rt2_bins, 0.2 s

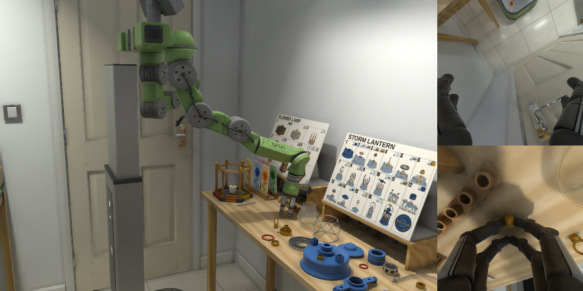R 544 -272 822, -13 11 -99, -60 -80 -1, 11, tips 18 -14 146, 18 13 145, -18 4 146, -18 -6 146. L 399 523 1095, 0 0 -100, -85 53 0, 126, tips 18 96 131, 18 -96 133, -18 -97 133, -18 96 132. Base. Camera -366 -1543 1431, 41 89 -20, 91 -41 2

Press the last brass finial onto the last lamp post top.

0 126 132 143 128 128 137 255 128 128 128 128 128 128 128 128 128 128 128 128 128 128 128 128 128 128 0 128 128 128 128 128 128 128 128 128 128 128 128 128 128 128
